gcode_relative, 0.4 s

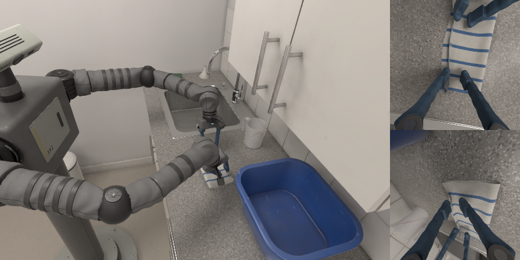R 728 61 34, 35 41 -84, -81 -32 -50, 21. L 680 191 33, 10 -24 -97, -93 -36 0, 26. Camera 604 -638 814, 0 78 -63, 100 3 4

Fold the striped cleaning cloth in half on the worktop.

T1 G91 G1 X-6.6 Y-2.9 Z13.4 A1.7 B-4.5 C-0.1 S8.7
T2 G91 G1 X-5.9 Y-2.5 Z13.3 A0.0 B0.0 C0.0 S10.4
